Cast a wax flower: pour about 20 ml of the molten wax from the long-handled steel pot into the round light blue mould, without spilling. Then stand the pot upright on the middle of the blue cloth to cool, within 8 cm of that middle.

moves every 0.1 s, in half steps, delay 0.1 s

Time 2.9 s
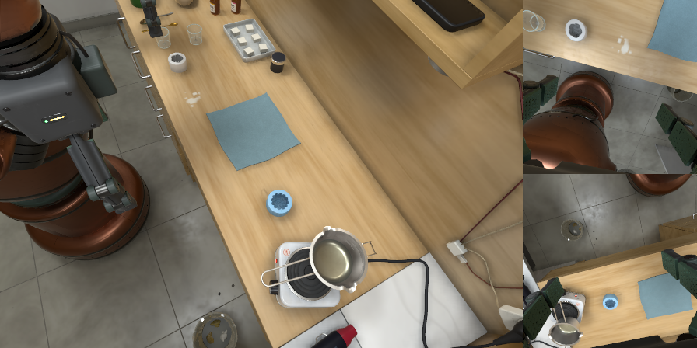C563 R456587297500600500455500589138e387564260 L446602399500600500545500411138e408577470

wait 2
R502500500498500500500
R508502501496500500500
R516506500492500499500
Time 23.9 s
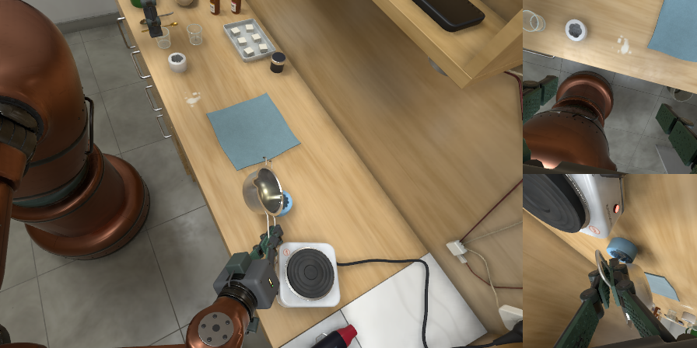C563 R522647287541556572421561498003e407616236 L446602399500600500545500411138e408577470

R498498500502500502500
hold
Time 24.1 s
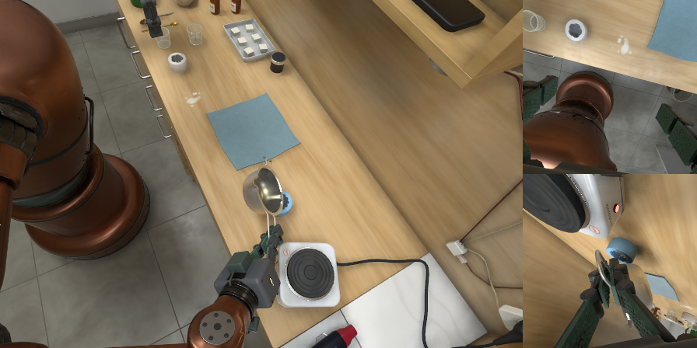C563 R522647287541557572421561498003e408616236 L446602399500600500545500411138e408577470

hold
hold
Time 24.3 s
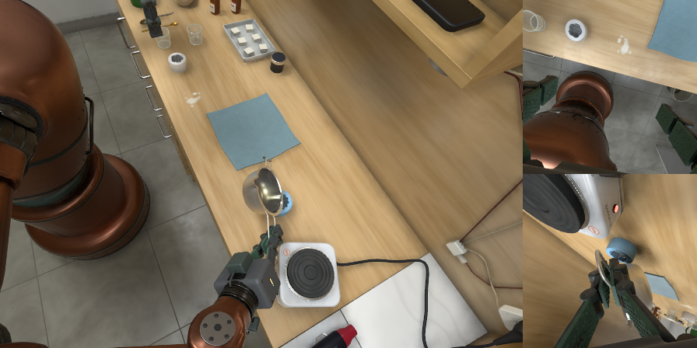C563 R522647287541556572420560498003e408616236 L446602399500600500545500411138e408577470

R498496500500500496500
R496496500501500490500
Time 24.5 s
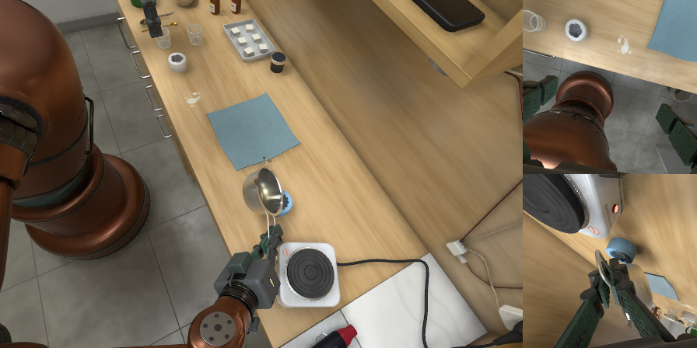C563 R522647287541556572420560498003e408616236 L446602399500600500545500411138e408577470

R492496501502500480500
R488496501503500472500
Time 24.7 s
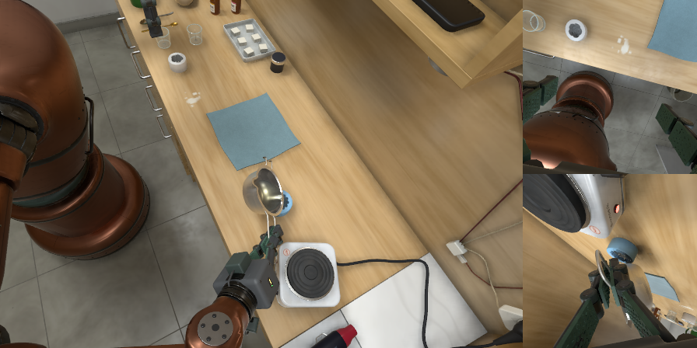C563 R522647287542555572422563498003e407616235 L446602399500600500545500411138e408577470

R486496501503500468500
R484494500501500466500
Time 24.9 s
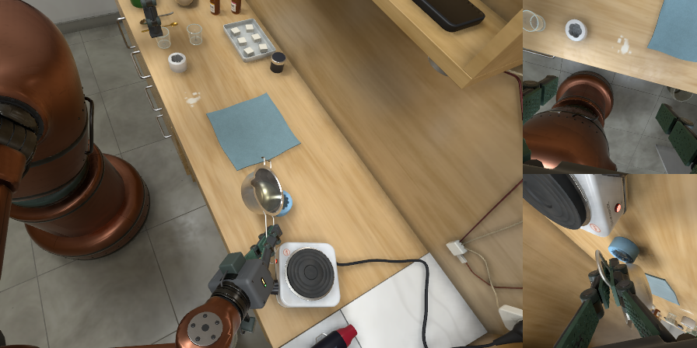C563 R521647287547551572427569498003e404619234 L446602399500600500545500411138e408577470

R486494501502498464500
R486492501502498464500
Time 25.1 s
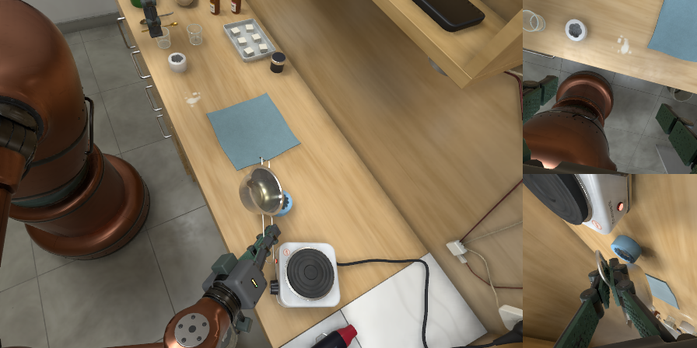C563 R520647287552546572435576498003e400623233 L446602399500600500545500411138e408577470

R488490501504498464500
R488486501504500464500
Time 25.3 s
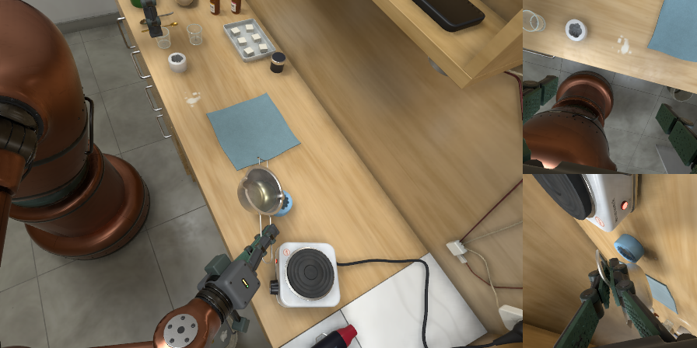C563 R519646287556541572443582498003e396628232 L446602399500600500545500411138e408577470

R488486501502500464500
R488488499501500466500
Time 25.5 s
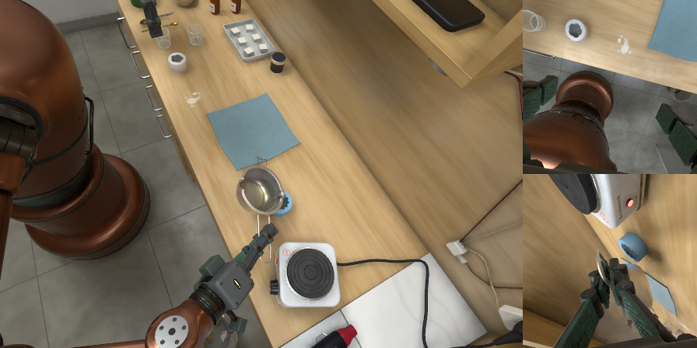C563 R518645287560534573452587499003e393634232 L446602399500600500545500411138e408577470

R488490501501500468500
R490490501503500468500
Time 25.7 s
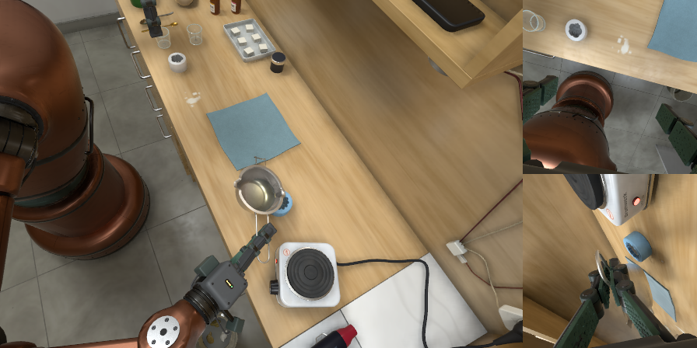C563 R517645287563528572460592499003e390640232 L446602399500600500545500411138e408577470

R490490501503500472500
R488492501503500474500
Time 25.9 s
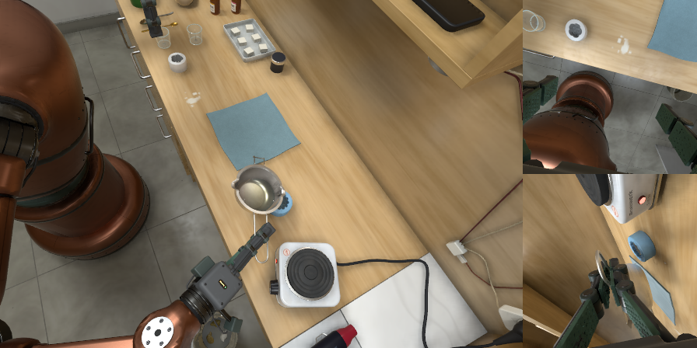C563 R517644287565522572469595499003e388646233 L446602399500600500545500411138e408577470

R480492500502498480500
R470494499502500482500
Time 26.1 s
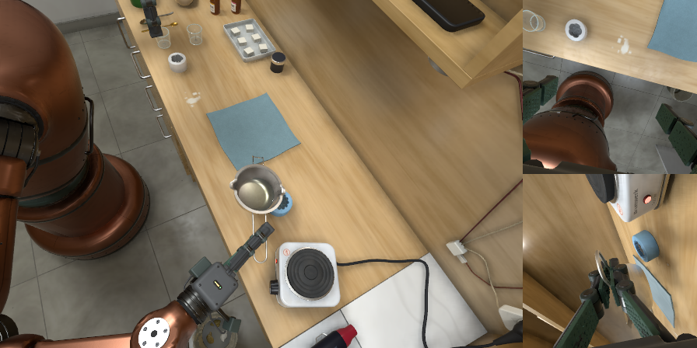C563 R516643287567517573476597500003e387651234 L446602399500600500545500411138e408577470

R456492500501500486500
R448492501501500488500
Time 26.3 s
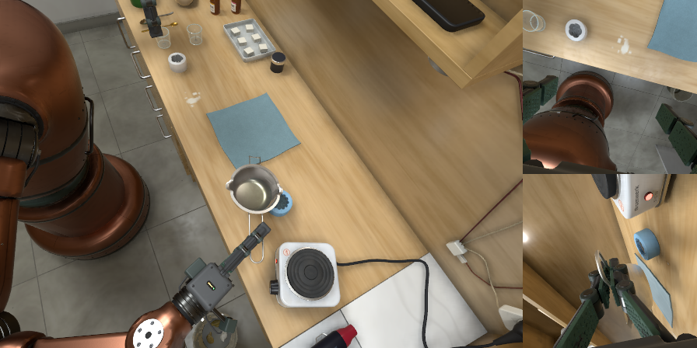C563 R513643287567514573480598500003e385655235 L446602399500600500545500411138e408577470

R450494499501498490500
R458494500
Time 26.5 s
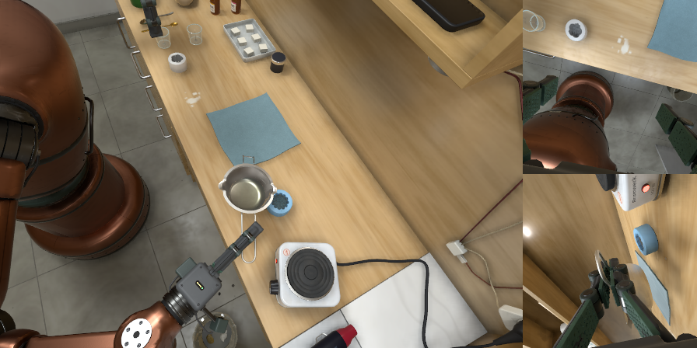C563 R509643286568511572484599500003e381658235 L446602399500600500545500411138e408577470

hold
R488498501
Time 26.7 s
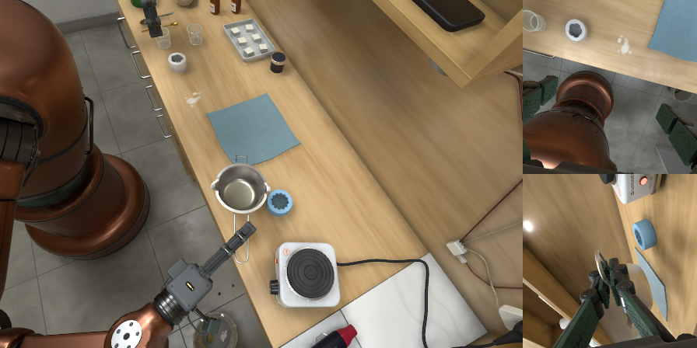C563 R506642286568510573486599500003e377660236 L446602399500600500545500411138e408577470

hold
R498498500
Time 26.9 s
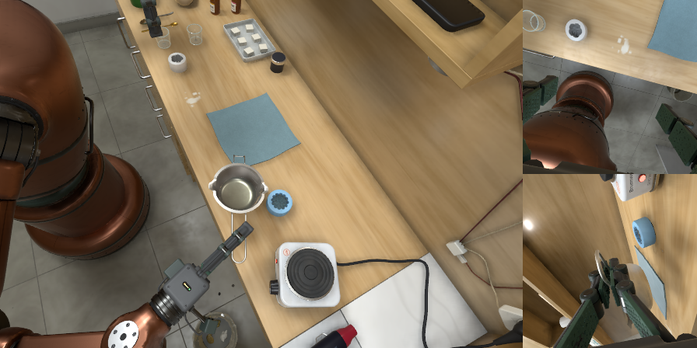C563 R505642286568510573486599500003e376660236 L446602399500600500545500411138e408577470

hold
hold
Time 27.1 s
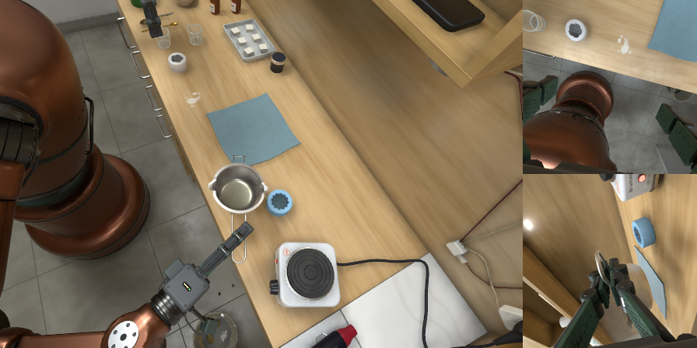C563 R505642286568510573486599500003e376660236 L446602399500600500545500411138e408577470

R499498512500502498500
R501498526
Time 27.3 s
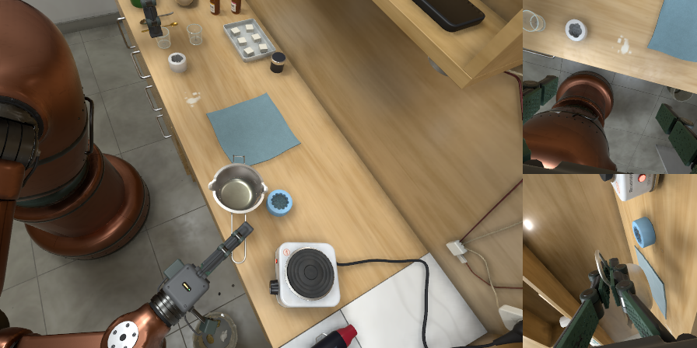C563 R505642286568510573486599500003e376660236 L446602399500600500545500411138e408577470

R502500557500506496500
R506500583500506496500
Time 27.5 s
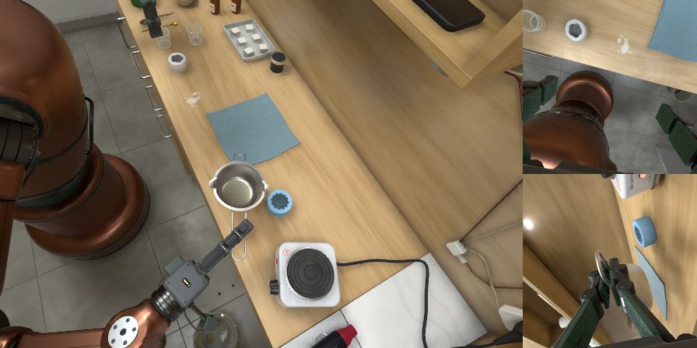C563 R505642289568510572487599499003e376660236 L446602399500600500545500411138e408577470

R507500611501508494500
R509498628499510494500
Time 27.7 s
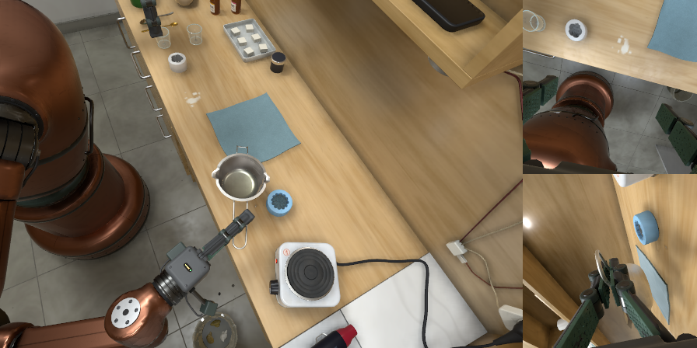C563 R506643296570509571488599500003e376661237 L446602399500600500545500411138e408577470

R508500638499510492500
R508500642499510492500
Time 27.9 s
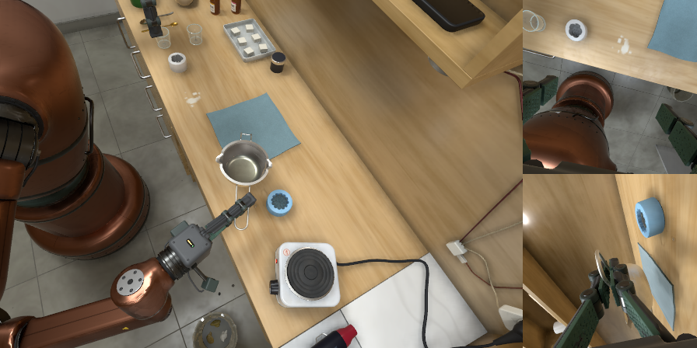C563 R507643306573508568490599500003e377660236 L446602399500600500545500411138e408577470

R508500643499510492500
R510500644499510494500
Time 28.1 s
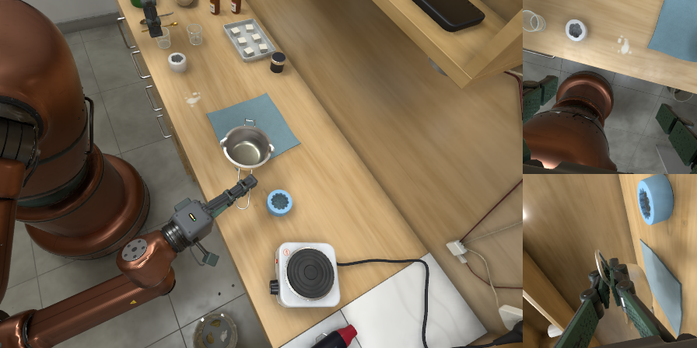C563 R507643318575506566492600499003e380658235 L446602399500600500545500411138e408577470

R510506644499510494500
R508514638499508494500
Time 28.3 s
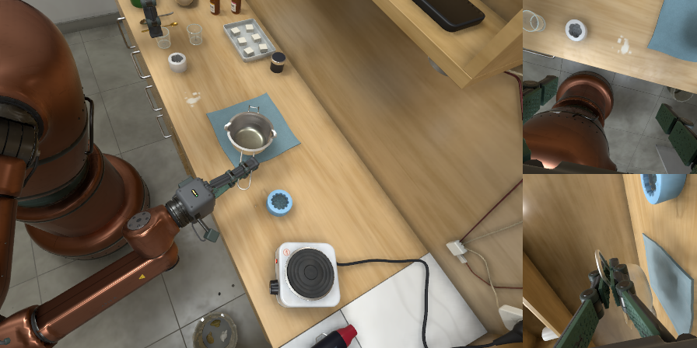C563 R508643329577505563494600499003e387651234 L446602399500600500545500411138e408577470

R504534615499506494500
R503548587498504496500e610440523
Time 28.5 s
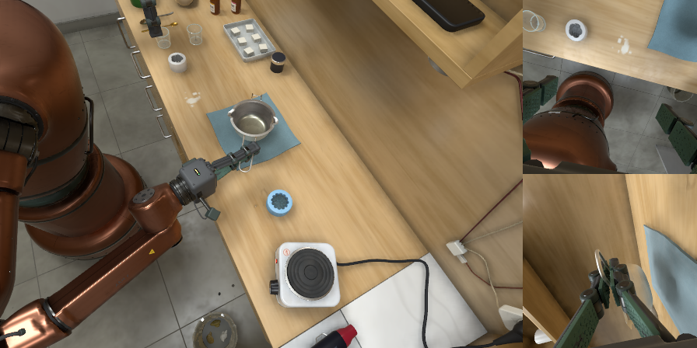C563 R509644341579504561496600499003e398640233 L446602399500600500545500411138e408577470

R501556550e572478521
R500552524e539498512
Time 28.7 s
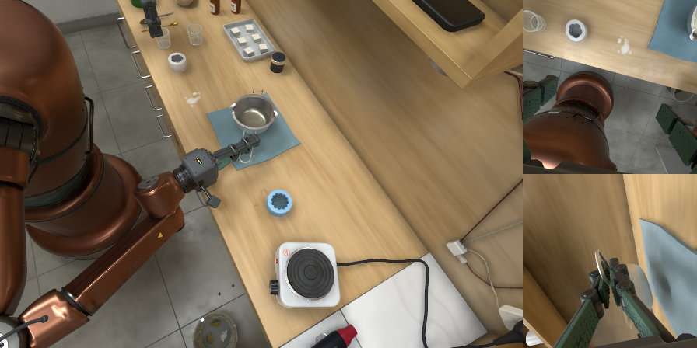C563 R509649348580503560498600499003e408634235 L446602399500600500545500411138e408577470

R499540508e516514504
R500528502500500500500e504516504
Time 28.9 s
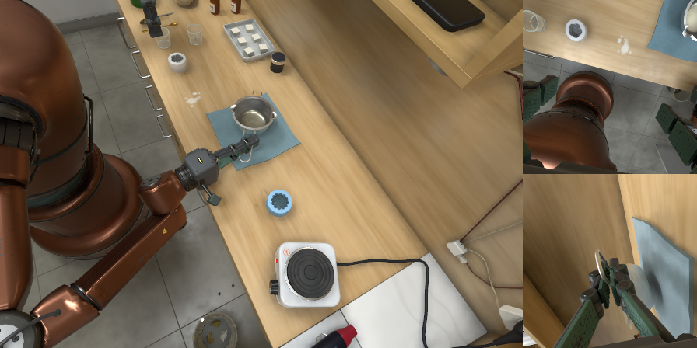C563 R509653349580503560498600498003e412633236 L446602399500600500545500411138e408577470

Re504510502
hold
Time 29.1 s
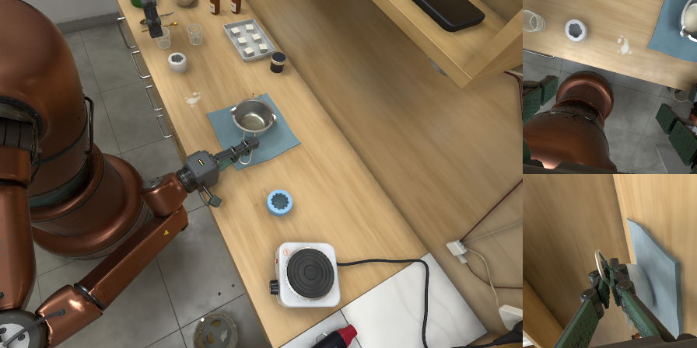C563 R509655350580503560498600498003e413634237 L446603399500600500545500411138e408577470

hold
hold
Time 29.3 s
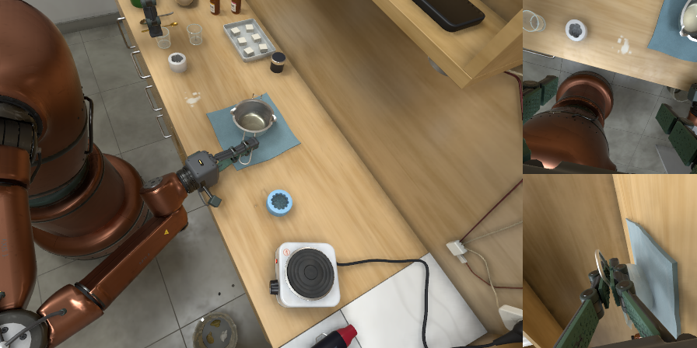C563 R509656350580503559498600498003e413635237 L446602399500600500545500411138e408576470

hold
hold
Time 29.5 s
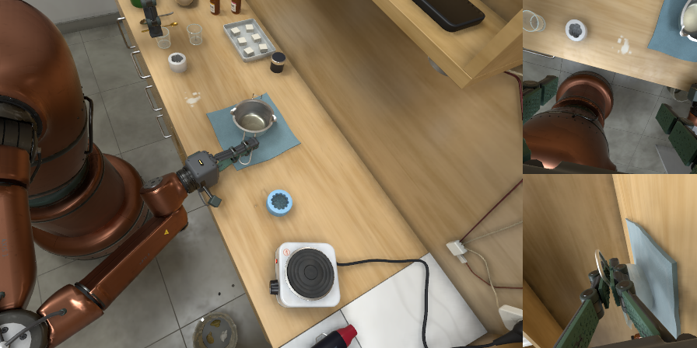C563 R509656350580503559498600498003e413634237 L446602399500600500545500411138e408577470

hold
hold
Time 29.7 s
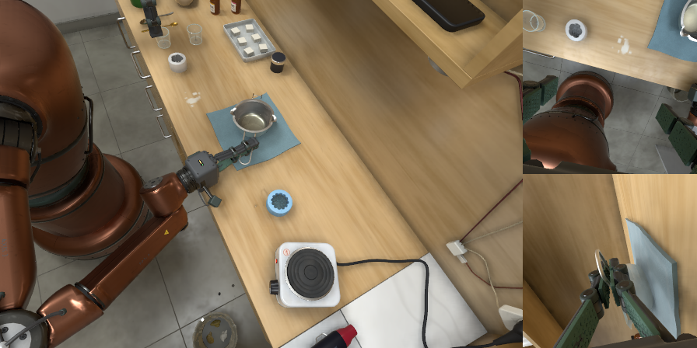C563 R509656350580503559498600498003e413635237 L446602399500600500545500411138e408577470

R498500498
hold
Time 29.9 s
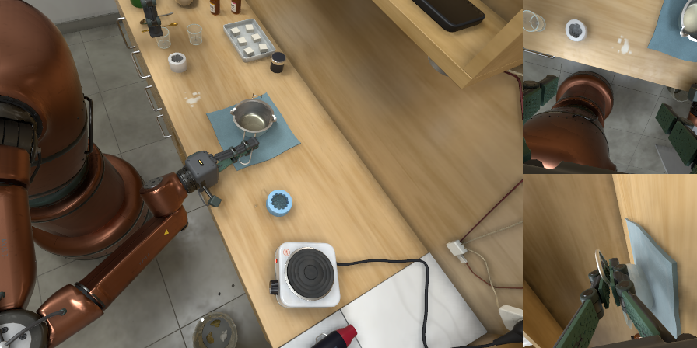C563 R509656350580503559498600498003e413634237 L446602399500600500545500411138e408577470

hold
hold
